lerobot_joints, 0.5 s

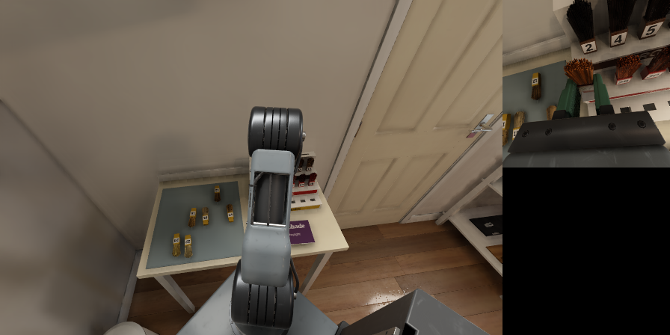R joints 54 33 140 -15 -52 7, 346 -329 132, 65 -55 -51, -68 -73 -7, 23. Torso joints 592. Base. Head -48 44. Camera -5 105 784, 48 -53 -70, -74 -67 0
{"j1.pos": 54.0, "j2.pos": 33.1, "j3.pos": 139.9, "j4.pos": -14.9, "j5.pos": -52.3, "j6.pos": 6.8, "grip.pos": 24, "t1.pos": 592.1, "forward.pos": 0.0, "left.pos": 0.0, "turn_left.pos": 0.0, "pan.pos": -47.9, "tilt.pos": 44.3}

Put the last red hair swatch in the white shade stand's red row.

{"j1.pos": 56.5, "j2.pos": 36.4, "j3.pos": 137.2, "j4.pos": -17.7, "j5.pos": -53.9, "j6.pos": 2.5, "grip.pos": 15, "t1.pos": 592.1, "forward.pos": 0.1, "left.pos": -0.1, "turn_left.pos": 0.0, "pan.pos": -47.9, "tilt.pos": 44.3}
